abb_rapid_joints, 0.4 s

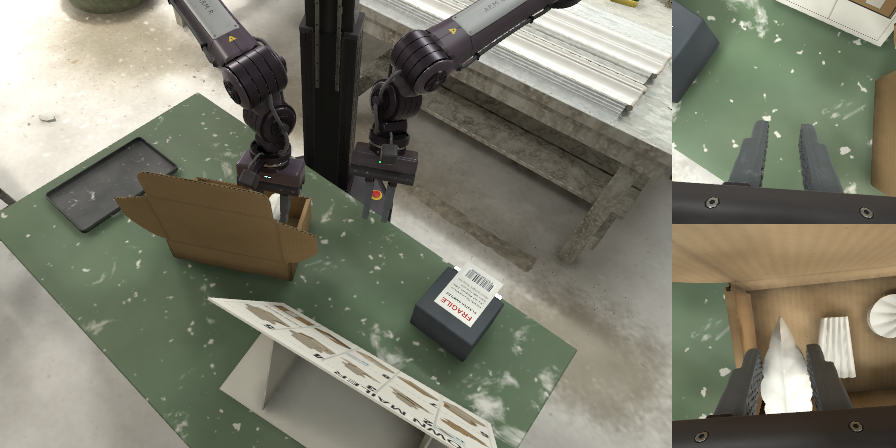R joints 77 -4 -93 47 -72 -17 139, 591 38 945, 19 0 -98, -1 -100 0, 35. L joints 76 52 -95 100 -56 -29 129, 564 227 971, 44 0 -90, -1 -100 0, 24. Torso joints 850. Base. Camera 1128 254 1690, -59 -10 -80, -21 98 3
T_ROB_R: MoveAbsJ [76.6,-3.5,-92.7,47.3,-71.9,-17.0,139.4], vmax, fine, tool0;
T_ROB_R: g_MoveTo 34.8;
T_ROB_L: MoveAbsJ [76.3,52.4,-94.6,99.9,-55.6,-28.8,129.1], vmax, fine, tool0;
T_ROB_L: g_MoveTo 23.9;
Set_torso [849.6];
Set_base [0.0,0.0,0.0];

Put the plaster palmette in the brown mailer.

T_ROB_R: MoveAbsJ [75.6,-5.3,-97.2,44.2,-68.2,-14.3,139.0], vmax, fine, tool0;
T_ROB_R: g_MoveTo 26.7;
T_ROB_L: MoveAbsJ [76.3,52.4,-94.6,99.8,-55.5,-28.7,129.0], vmax, fine, tool0;
Set_base [0.0,-0.1,0.0];
